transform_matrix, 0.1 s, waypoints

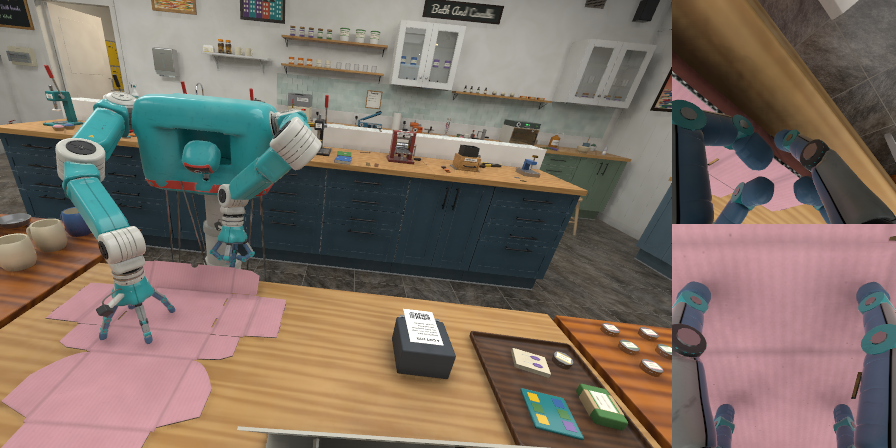R 510 -12 822, 0 0 -100, -70 -71 0, 126, tips 0 -73 123, 72 0 124, 0 73 123, -73 0 123. L 293 144 863, 24 1 -97, -97 -6 -24, 6, tips 0 0 124, 19 0 91, 0 -19 91, -19 0 91. Base. Camera 1075 429 1387, -91 2 -41, -2 100 9
right matrix: 0.710 -0.705 0.001 0.510 -0.705 -0.710 -0.001 -0.012 0.001 0.000 -1.000 0.822; gripper: 0.126; thumb: 0.000 -0.073 0.123; index: 0.072 0.000 0.124; middle: 0.000 0.073 0.123; ring: -0.073 0.000 0.123
left matrix: 0.057 -0.969 0.241 0.293 -0.998 -0.055 0.014 0.144 -0.001 -0.241 -0.971 0.863; gripper: 0.006; thumb: 0.000 0.000 0.124; index: 0.019 0.000 0.091; middle: 0.000 -0.019 0.091; ring: -0.019 0.000 0.091
base: 0.000 0.000 0.000

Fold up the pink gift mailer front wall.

right matrix: 0.710 -0.704 0.005 0.510 -0.704 -0.710 0.000 -0.012 0.004 -0.003 -1.000 0.816; ring: -0.073 0.000 0.124
left matrix: 0.057 -0.968 0.244 0.292 -0.998 -0.055 0.014 0.143 0.000 -0.245 -0.970 0.863; thumb: 0.000 -0.002 0.122; index: 0.019 0.000 0.092; middle: 0.000 -0.020 0.091; ring: -0.020 0.000 0.092
